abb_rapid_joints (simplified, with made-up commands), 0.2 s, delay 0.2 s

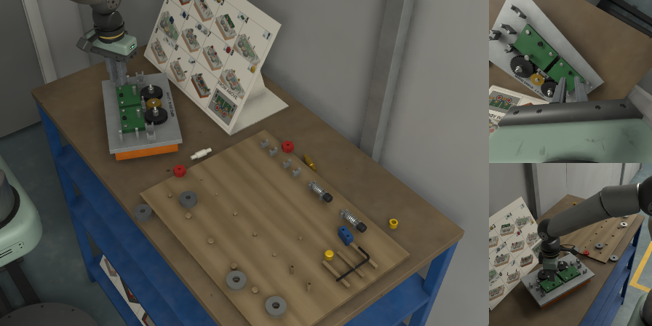R joints -45 16 -35 116 11 52 157, 454 111 118, -1 -1 -100, -45 89 0, 15. Torso joints 510. Base. Camera -37 -1047 1040, 43 56 -71, 80 -60 0
MoveAbsJ [-45.2,16.4,-34.6,115.6,11.4,51.7,157.4], v10, fine, tool0;
g_MoveTo 15.5;
Set_torso [510.4];
Set_base [0.0,0.0,0.0];

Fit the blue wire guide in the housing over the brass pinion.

MoveAbsJ [-45.0,16.3,-34.6,115.7,11.5,51.7,157.2], v10, fine, tool0;
Set_base [0.0,-6.4,0.0];
